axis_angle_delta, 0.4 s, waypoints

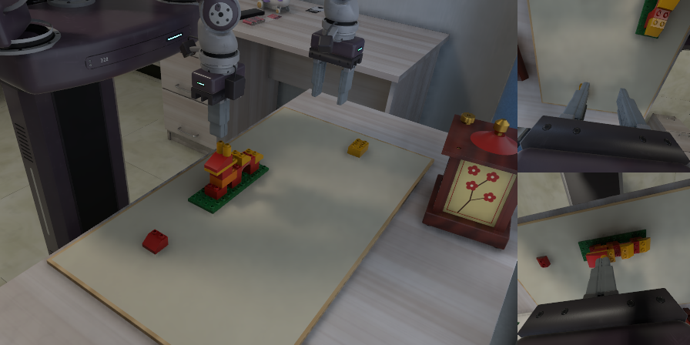R 298 29 147, 0 0 -100, -1 100 0, 0. L 407 260 174, 0 0 -100, -100 -1 0, 49. Base. Camera 791 -567 583, -46 69 -57, 81 58 5

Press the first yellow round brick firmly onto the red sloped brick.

right position: 0.0 -0.9 4.9; gripper: 8.0
left position: 0.0 0.0 0.0; rotation: 0.91 0.39 0.16 0.1
base: 0.0 0.0 0.0
